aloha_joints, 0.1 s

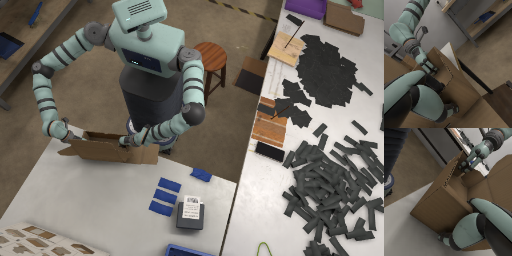R joints 67 54 -63 82 -92 68 97, 541 -165 763, 4 -2 -100, -4 100 -3, 5, tips 11 32 103, 18 47 103, 3 51 104. L joints 111 47 -124 107 -13 1 108, 471 33 792, 2 -10 -99, -25 96 -10, 0, tips 13 -31 103, 18 -40 105, 2 -41 104. Torso joints 176. Base. Camera 819 379 1992, -42 -4 -91, -30 95 10
[1.945, 0.813, -2.172, 1.860, -0.231, 0.013, 1.877, 0.00, 0.013, -0.031, 0.103, 0.018, -0.040, 0.105, 0.002, -0.041, 0.104, 1.174, 0.948, -1.108, 1.425, -1.598, 1.184, 1.686, 0.06, 0.011, 0.032, 0.103, 0.018, 0.047, 0.103, 0.003, 0.051, 0.104, 0.176, 0.000, 0.000, 0.000]

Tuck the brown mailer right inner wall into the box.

[1.939, 0.809, -2.171, 1.850, -0.234, 0.018, 1.874, 0.00, 0.016, -0.055, 0.092, 0.016, -0.024, 0.095, 0.005, -0.032, 0.098, 1.161, 0.931, -1.113, 1.394, -1.595, 1.176, 1.663, 0.00, 0.014, 0.048, 0.096, 0.017, 0.041, 0.101, 0.004, 0.048, 0.103, 0.174, 0.000, 0.000, 0.000]
